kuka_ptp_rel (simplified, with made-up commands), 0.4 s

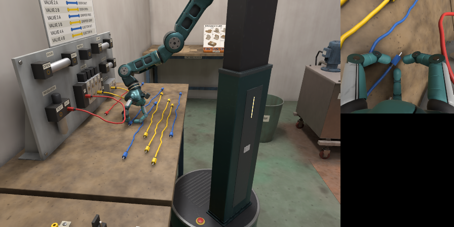R joints -57 27 41 28 -94 -24, 180 416 812, -37 55 -75, 51 79 33, 30, tips 0 -25 136, 19 11 137, -21 12 136. Torso joints 796. Base. Camera -690 864 1290, 71 -56 -42, -62 -78 -2

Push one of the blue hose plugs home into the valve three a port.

GRIP(27.5)
SET_index({index_x -2.3, index_y -1.3, index_z 0.9})
